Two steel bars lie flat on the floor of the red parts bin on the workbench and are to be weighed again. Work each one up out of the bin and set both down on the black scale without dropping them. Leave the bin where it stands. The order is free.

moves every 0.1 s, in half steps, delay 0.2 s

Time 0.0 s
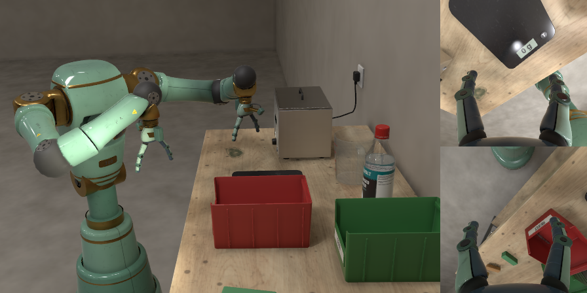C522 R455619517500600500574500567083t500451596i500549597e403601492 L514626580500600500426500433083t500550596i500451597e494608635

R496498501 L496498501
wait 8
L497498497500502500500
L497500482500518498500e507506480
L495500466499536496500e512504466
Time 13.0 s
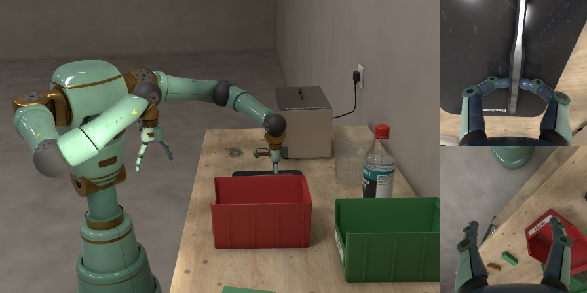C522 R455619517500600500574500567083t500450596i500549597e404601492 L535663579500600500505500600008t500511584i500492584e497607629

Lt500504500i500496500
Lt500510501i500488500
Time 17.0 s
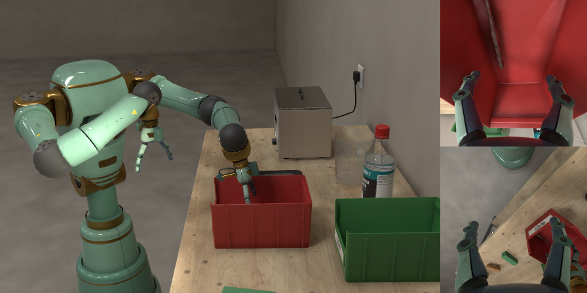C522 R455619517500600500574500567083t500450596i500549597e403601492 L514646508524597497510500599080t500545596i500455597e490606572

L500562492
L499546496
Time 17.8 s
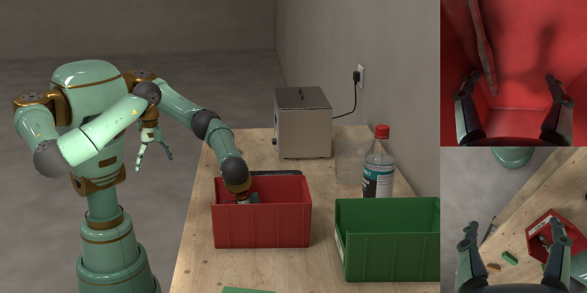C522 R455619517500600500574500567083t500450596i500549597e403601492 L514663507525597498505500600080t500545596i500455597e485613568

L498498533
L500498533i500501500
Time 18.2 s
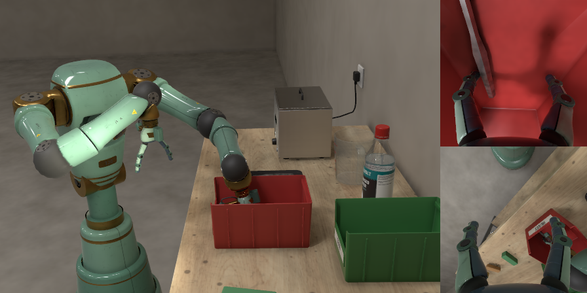C522 R455619517500600500574500567083t500450596i500549597e403601492 L515663513525597498505501600080t500545596i500454597e490614575

L497498478t500493497i500509495
L498498476t500488492i500512492
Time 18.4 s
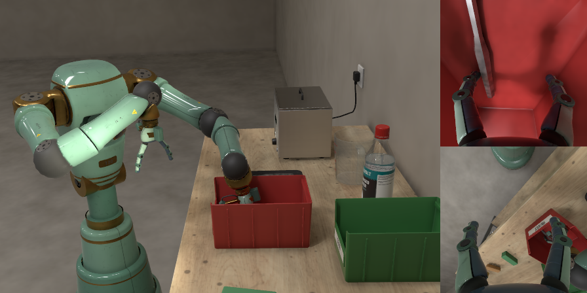C522 R455619517500600500574500567083t500450596i500549597e403601492 L515663513525597498505501600079t500545596i500455597e489614575

L499498480t500488490i500514489
L498496484t500488491i500510491
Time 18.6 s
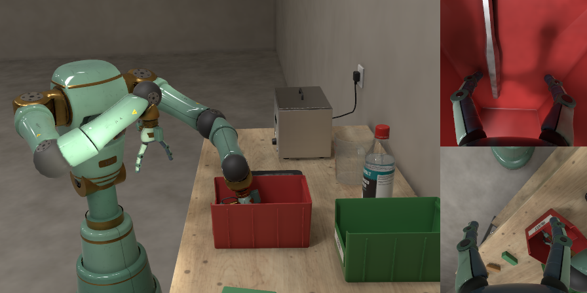C522 R455619517500600500574500567083t500450596i500549597e403601492 L515664510524597498505500600064t500538594i500464594e487614571

L497496488t500490495i500510495
L498498490t500492498i500510498
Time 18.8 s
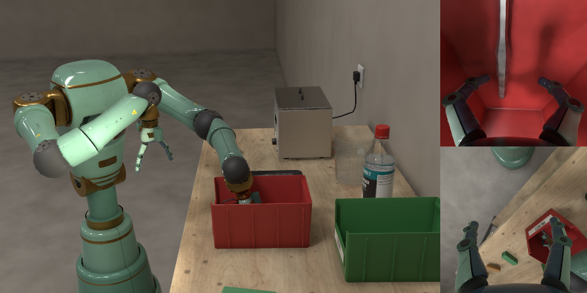C522 R455619517500600500574500567083t500450596i500549597e403601492 L515663508524597498505500600048t500531587i500472587e486613569

L497498495t500491499i500502500
Lt500490498i500503498
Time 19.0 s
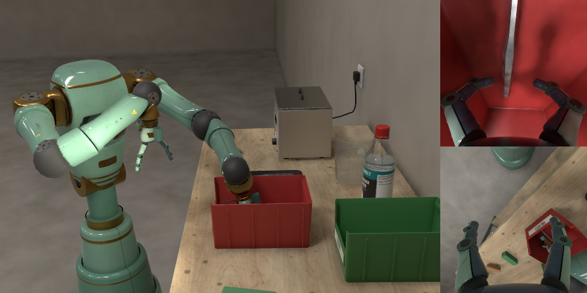C522 R455619517500600500574500567083t500450596i500549597e403601492 L515663506524597498505500600037t500525585i500477585e484613567

Lt500496500i500503500
hold
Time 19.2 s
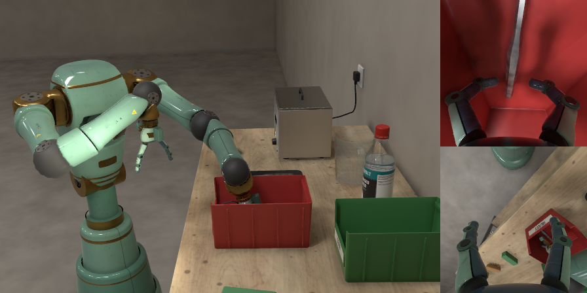C522 R455619517500600500574500567083t500450596i500549597e403601492 L515663506524597498505500600030t500519584i500478585e484613566

hold
Lt500501500
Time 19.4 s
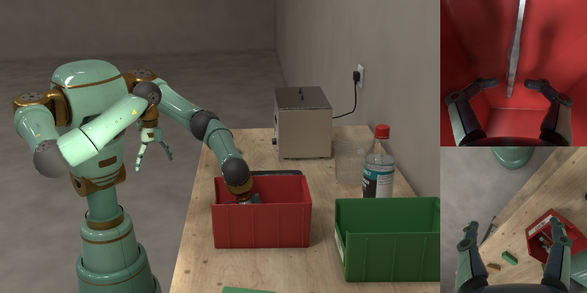C522 R455619517500600500574500567083t500450596i500549597e403601492 L515663506524597498505500600026t500518584i500480585e484613566

L499504502i500501500
L498512500500502502500
L496514501t500496500i500505500
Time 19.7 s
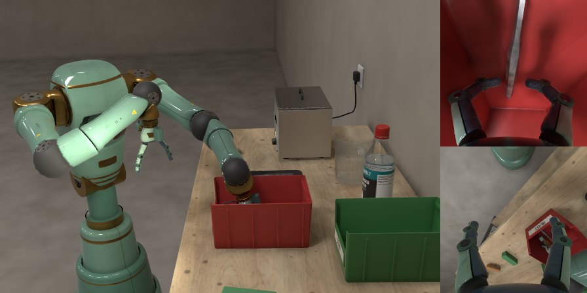C522 R455619517500600500574500567083t500450596i500549597e403601492 L515663506525597498505501600026t500518585i500481585e484613566

L497510503i500505500
L497506505t500496500i500505500
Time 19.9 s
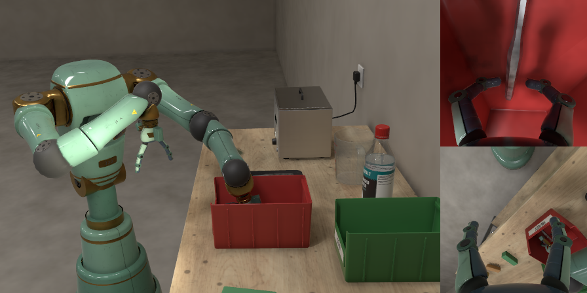C522 R455619517500600500574500567083t500450596i500549597e403601492 L515665506524597498506500600026t500518585i500482585e483613565

Lt500497500i500505500
L497498503i500505500
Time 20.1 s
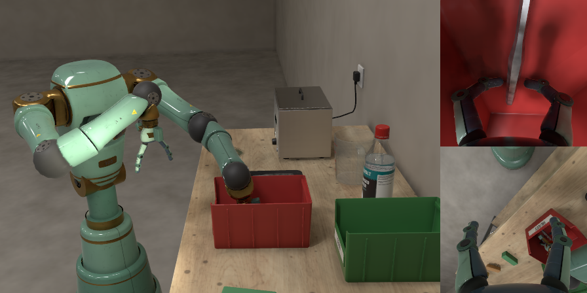C522 R455619517500600500574500567083t500450596i500549597e403601492 L515666505524597498506500600019t500515585i500485585e482614565

Lt500498500i500505500
Lt500497500i500505500
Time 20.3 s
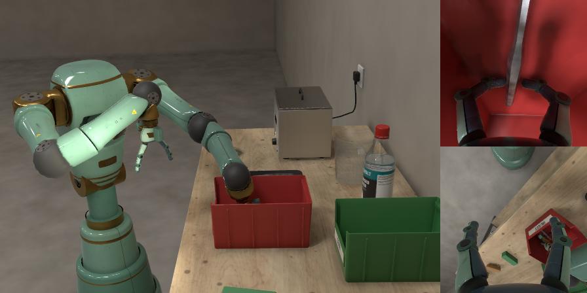C522 R455619517500600500574500567083t500450596i500549597e403601492 L515667506524597498506500600015t500513584i500488585e482614565

Lt500498500i500500499
Lt500499499i500504498
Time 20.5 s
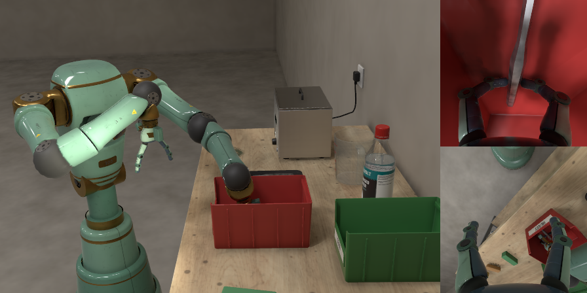C522 R455619517500600500574500567083t500450596i500549597e403601492 L515667505524597498506500600011t500512585i500490585e482614565

Lt500497497i500507495
Lt500495497i500510494
hold
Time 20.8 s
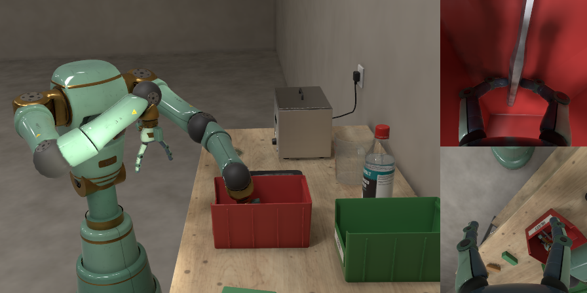C522 R455619517500600500574500567083t500450596i500549597e403601492 L515667505524597498506500600011t500512584i500490585e482614565

L497492505t500496498i500506498
L497484505t500497499i500502501
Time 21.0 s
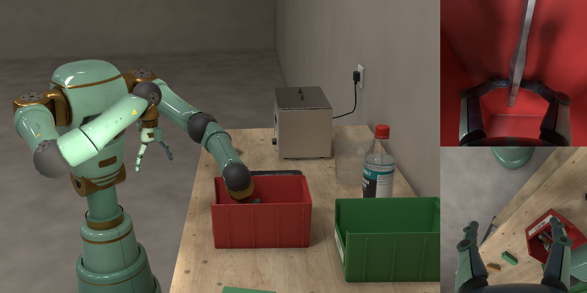C522 R455619517500600500574500567083t500450596i500549597e403601492 L515667505524597498506500600009t500512584i500493583e482614565

L497466503
L497444503i500503499
